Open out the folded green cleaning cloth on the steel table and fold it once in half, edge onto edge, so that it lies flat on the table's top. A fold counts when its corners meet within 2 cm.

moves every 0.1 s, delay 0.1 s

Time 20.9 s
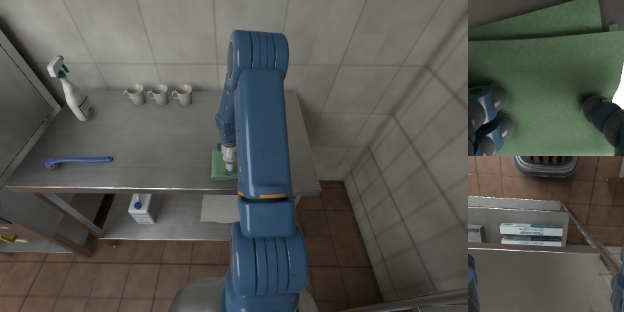C552 R595633227500600499504501600115t500428616i515570617m485570617e549529193 L493676377499600502499502400060t500542616i515460617m485460618e506554340

Lm500499500
L500499500500500500500
L500496500499500500500
L499493501
L500488502499499501500
L501485504498499501500t500499500
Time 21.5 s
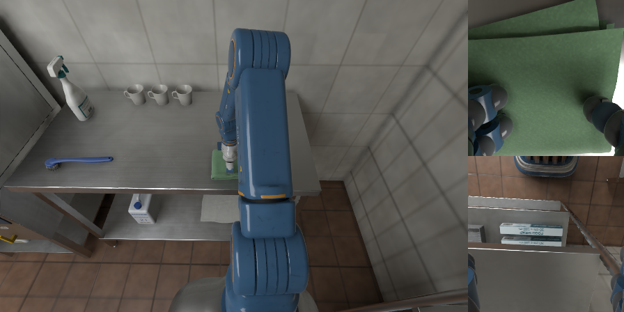C552 R595633227500600499503501600115t500428616i515570617m485570617e549529193 L493674377499600501499501400061t500543616i516460617m485459618e507552339

L503484507t500499500i499500500
L505485509m500501500
L508487514
L510489517
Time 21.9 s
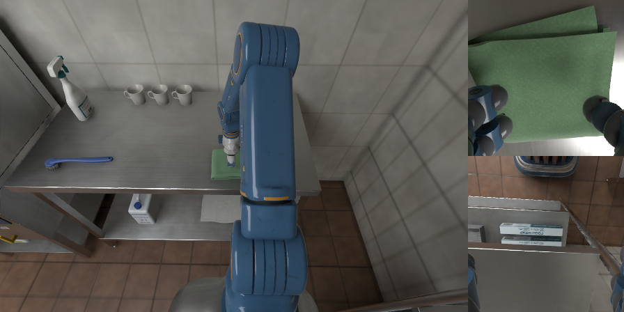C552 R595633227500600499504501600115t500428616i515570617m485570617e549529193 L495666382498600499499499400060t500542616i515460617m485459618e510550338

L512493517
L512497515
L511500513
L509501512
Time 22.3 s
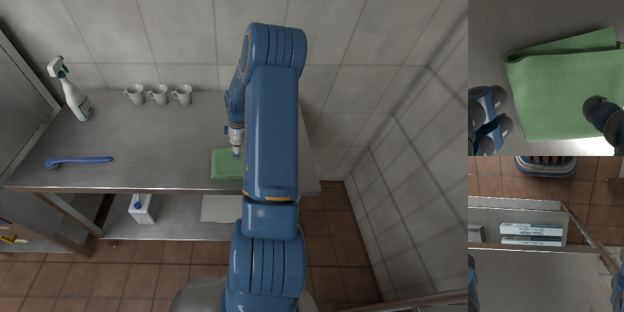C552 R595633227500600499504501600115t500428616i515570617m485570617e549529193 L500665388498600499499499400060t500542616i515460617m485460618e513552339

L507501509
L505501505
L503501502
hold
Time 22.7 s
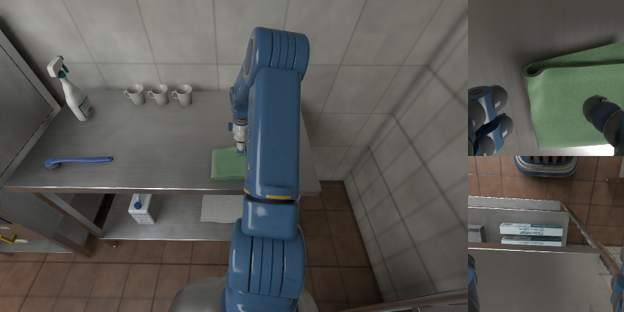C552 R595633227500600499504501600115t500428616i515570617m485570617e549529193 L503665391498600499499499400060t500542616i515460617m485460618e514554340

hold
L501503503t500499500i500501500m500501500
L501507506t500493500i500507500m500507500
L502509506t500488500i500512500m500512500
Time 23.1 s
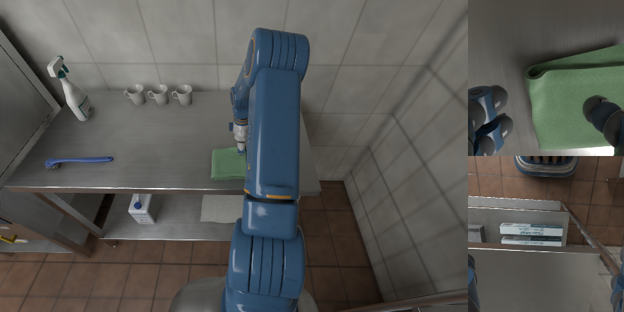C552 R595633227500600499504501600115t500428616i515570617m485570617e549529193 L503666392498600499499499400059t500542616i515460617m485460618e514556341

L501509505t500494499i500505499m500505499
L501509502t500499500i500501500m500502500
L500508500t500496500i500504500m500504500
L499510499t500492498i500506499m500507498
